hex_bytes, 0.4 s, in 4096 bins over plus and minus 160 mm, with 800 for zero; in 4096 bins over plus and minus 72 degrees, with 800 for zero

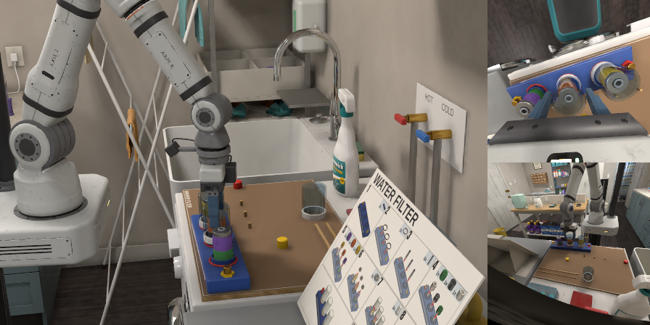R -75 601 1403, 0 100 0, 7 0 100, 66. Base. Camera 708, -1 33 94, 100 3 0

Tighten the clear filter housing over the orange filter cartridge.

7EE7FE7F1801803429664800800800
